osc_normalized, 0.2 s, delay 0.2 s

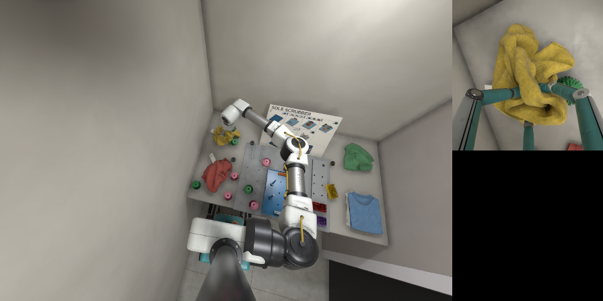R 639 105 867, 22 10 -97, -80 -56 -24, 8, tips 0 -5 199, 10 7 199, -11 8 199. Base. Camera 45 6 1920, 40 7 -92, 16 -99 0

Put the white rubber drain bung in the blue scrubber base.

[-0.010, 0.003, 0.085, 0.000, 0.000, 0.000, 0.59, 0.000, 0.000, 0.000, 0.000, 0.000, 0.000, 0.000, 0.000, 0.000, 0.000, 0.000, 0.000]
